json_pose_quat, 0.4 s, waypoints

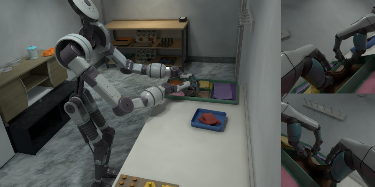R 799 249 53, 67 23 -71, 67 24 71, 20, tips 21 38 153, 30 78 154, 6 78 154. L 805 342 55, 58 -40 -71, -59 40 -70, 20, tips 21 -38 153, 30 -78 155, 6 -78 154. Base. Camera 817 -1653 1024, -21 87 -45, 98 20 -7
{"right": {"position": [0.799, 0.249, 0.053], "rotation": [0.224, 0.534, 0.754, 0.310], "gripper": 0.020, "thumb": [0.021, 0.038, 0.153], "index": [0.030, 0.078, 0.154], "middle": [0.006, 0.078, 0.154]}, "left": {"position": [0.805, 0.342, 0.055], "rotation": [0.177, -0.432, 0.818, -0.338], "gripper": 0.020, "thumb": [0.021, -0.038, 0.153], "index": [0.030, -0.078, 0.155], "middle": [0.006, -0.078, 0.154]}, "base": [0.000, 0.000, 0.000]}

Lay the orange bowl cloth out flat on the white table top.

{"right": {"position": [0.801, 0.250, 0.056], "gripper": 0.036, "thumb": [0.021, 0.028, 0.153], "index": [0.030, 0.087, 0.154], "middle": [0.006, 0.087, 0.154]}, "left": {"position": [0.807, 0.340, 0.057], "gripper": 0.035, "thumb": [0.021, -0.029, 0.153], "index": [0.030, -0.087, 0.155], "middle": [0.006, -0.088, 0.154]}}
